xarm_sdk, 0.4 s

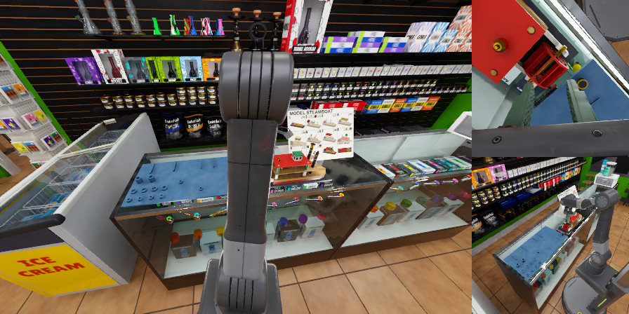R 507 -85 155, 0 0 -100, -89 46 0, 38. Head 4 36. Camera -81 6 579, 81 6 -59, 7 -100 0
arm.set_servo_cartesian([507.2, -85.1, 154.6, -180.0, 0.0, -117.4])
arm.set_gripper_position(293)
head.move(4.0, 36.0)

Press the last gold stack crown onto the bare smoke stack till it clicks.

arm.set_servo_cartesian([483.0, -17.6, 104.7, -180.1, 0.0, -100.4])
head.move(4.1, 36.0)
